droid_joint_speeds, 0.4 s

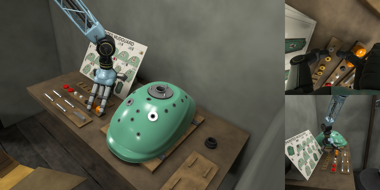R joints -44 84 -38 93 80 39 115, 663 157 25, -5 -2 -100, -90 -42 5, 20, tips 0 -23 158, 30 123 159, 0 21 160, -30 125 157. Torso joints 762. Base. Camera 148 -490 626, 64 52 -57, 66 -74 7

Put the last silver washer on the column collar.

[0.01, 0.05, 0.02, -0.06, -0.01, -0.01, 0.03, 0.87, 0.000, 0.000, 0.000, 0.000, 0.000, 0.000, 0.000, 0.000, 0.000, 0.000, 0.000, 0.000, 0.000, 0.000, 0.000, 0.000]
